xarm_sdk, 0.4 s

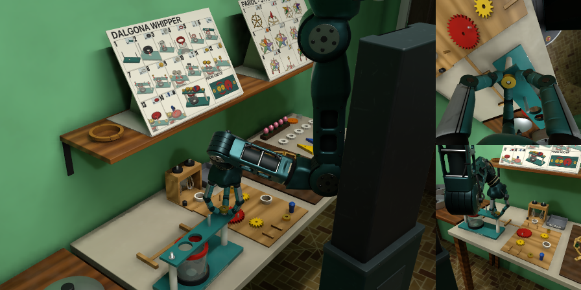R 297 84 944, 1 1 -100, -66 75 0, 27, tips 0 -20 152, 19 11 152, -20 12 152. Base. Camera -525 797 1698, 68 -57 -45, -64 -77 0
arm.set_servo_cartesian([296.5, 84.3, 943.7, -179.9, 0.8, -138.9])
arm.set_gripper_position(157)
arm.move_thumb(0.0, -20.3, 152.3)
arm.move_index(19.0, 11.0, 152.4)
arm.move_middle(-20.5, 11.8, 152.2)
base.move(0.0, 0.0, 0.0)

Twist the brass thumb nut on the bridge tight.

arm.set_servo_cartesian([296.9, 84.0, 943.5, -179.9, 0.7, -138.3])
arm.set_gripper_position(181)
arm.move_thumb(0.0, -23.7, 152.3)
arm.move_index(20.0, 11.4, 152.4)
arm.move_middle(-20.3, 12.3, 152.3)
